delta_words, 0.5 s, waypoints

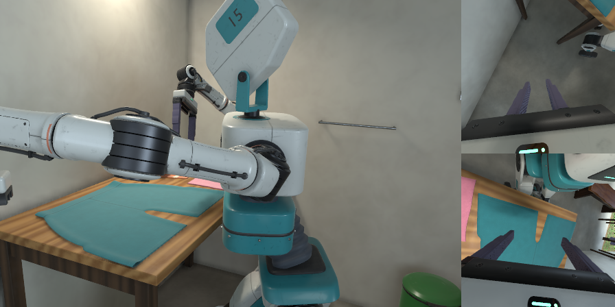R -161 244 1241, 2 89 -46, -28 -44 -85, 128. L -423 342 528, 0 100 0, 94 0 34, 42. Base. Camera 1290, 1 23 97, 100 -4 0

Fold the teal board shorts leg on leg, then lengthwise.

R left 23 up 23 near 49 tipaway 20 cw 2 tipright 2 L near 1 tipaway 0 B500500500
